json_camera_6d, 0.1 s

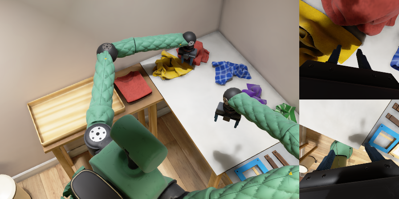R 374 111 1556, 4 58 82, 92 30 -26, 88. L 242 -244 2064, 3 57 82, 94 27 -23, 46. Base. Camera 1620, -4 -57 -82
{"right": {"position": [0.374, 0.111, 1.556], "rotation": [0.394, -0.760, 0.518, 0.918, 0.301, -0.257], "gripper": 0.088}, "left": {"position": [0.242, -0.244, 2.064], "rotation": [0.352, -0.775, 0.525, 0.935, 0.271, -0.228], "gripper": 0.046}, "base": [0.000, 0.000, 0.000]}

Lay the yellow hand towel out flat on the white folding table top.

{"right": {"position": [0.374, 0.111, 1.556], "rotation": [0.394, -0.760, 0.517, 0.918, 0.301, -0.257], "gripper": 0.088}, "left": {"position": [0.242, -0.246, 2.071], "rotation": [0.486, -0.726, 0.487, 0.873, 0.382, -0.304], "gripper": 0.060}, "base": [0.000, 0.000, 0.000]}
